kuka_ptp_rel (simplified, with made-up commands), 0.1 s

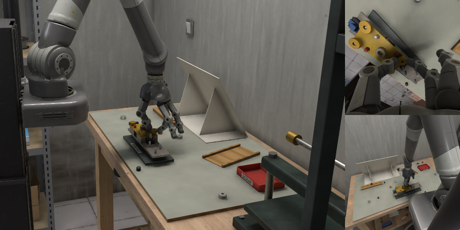R joints -36 24 -22 135 15 28 27, 421 100 108, 0 0 -100, 77 -63 0, 20, tips 0 -23 176, 30 95 176, 0 20 178, -30 95 176. Torso joints 883. Base. Camera 54 -1498 707, 25 91 -32, 97 -25 3

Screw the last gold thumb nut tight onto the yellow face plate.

GRIP(24.7)
